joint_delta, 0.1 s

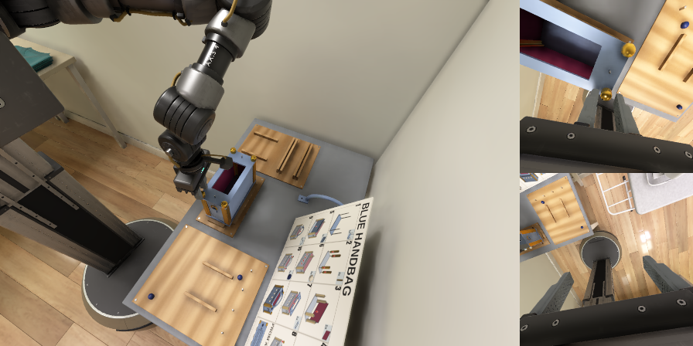R joints 136 27 -95 137 -68 40 -154, 337 -154 516, 0 0 -100, 0 -100 0, 110. L joints 91 37 -127 128 -59 -21 -168, 366 262 163, 0 0 -100, 30 -95 0, 25. Torso joints 859. Camera 676 56 735, -29 50 -82, 85 53 2

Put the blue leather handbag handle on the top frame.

R500499501500500500501500 L542539517514494552636508
